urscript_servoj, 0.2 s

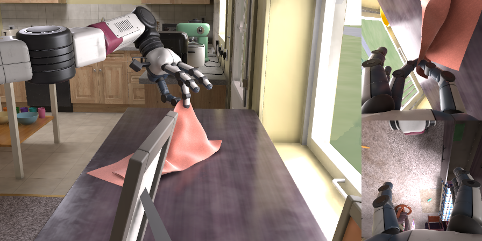R joints 143 -6 53 80 -27 -73 -33, 454 73 1229, 0 0 -100, 0 100 0, 126, tips 0 -75 145, 23 74 147, 0 74 147, -23 74 147. L joints 81 113 -89 48 133 -109 -102, -298 793 1164, 41 50 -76, -50 -57 -65, 0, tips 0 4 143, 23 -78 145, 0 -8 150, -23 -77 145. Torso joints 289. Camera 606 828 1382, -96 -4 -28, -4 100 1
servoj([2.4962, -0.1104, 0.9207, 1.4011, -0.4691, -1.2677, -0.5794]) # right
rq_move(0) # right
set_thumb([0.000, -0.075, 0.145]) # right
set_index([0.023, 0.074, 0.147]) # right
set_middle([0.000, 0.074, 0.147]) # right
set_ring([-0.023, 0.074, 0.147]) # right
servoj([1.4210, 1.9710, -1.5582, 0.8393, 2.3126, -1.9082, -1.7763]) # left
rq_move(255) # left
set_thumb([0.000, 0.004, 0.143]) # left
set_index([0.023, -0.078, 0.145]) # left
set_middle([0.000, -0.008, 0.150]) # left
set_ring([-0.023, -0.077, 0.145]) # left
set_torso([0.289])

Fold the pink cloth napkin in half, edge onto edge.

set_thumb([0.000, -0.008, 0.137]) # left
set_middle([0.000, 0.022, 0.132]) # left
set_ring([-0.023, -0.077, 0.146]) # left
